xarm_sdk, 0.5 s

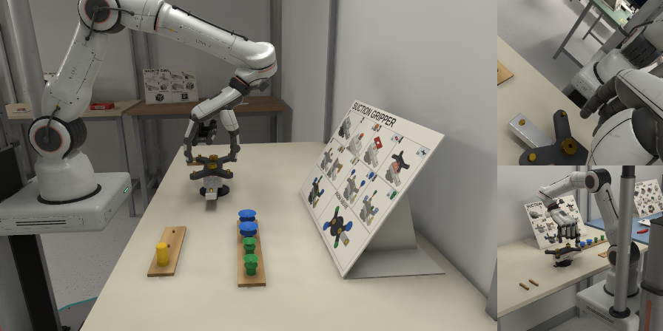R 484 -39 973, -5 0 -100, -99 -16 5, 66, tips 22 6 177, 21 126 178, 9 62 106, -14 57 94, -31 56 84. Base. Camera 559 -977 1253, 3 95 -31, 100 -4 -2
arm.set_servo_cartesian([483.6, -38.5, 973.5, 177.1, 0.5, -80.9])
arm.set_gripper_position(414)
arm.move_thumb(21.7, 6.3, 176.8)
arm.move_index(21.5, 126.0, 178.2)
arm.move_middle(8.8, 61.9, 105.8)
arm.move_ring(-14.2, 57.3, 94.0)
arm.move_little(-30.6, 55.8, 84.4)
base.move(0.0, 0.0, 0.0)

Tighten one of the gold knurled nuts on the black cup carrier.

arm.set_servo_cartesian([480.7, -38.4, 963.0, 174.3, 0.3, -43.6])
arm.set_gripper_position(234)
arm.move_thumb(21.7, 25.7, 165.7)
arm.move_index(22.5, 103.3, 159.8)
arm.move_middle(9.0, 61.6, 106.1)
arm.move_ring(-14.2, 57.3, 94.2)
arm.move_little(-30.3, 55.8, 84.4)
base.move(0.1, 0.0, 0.0)
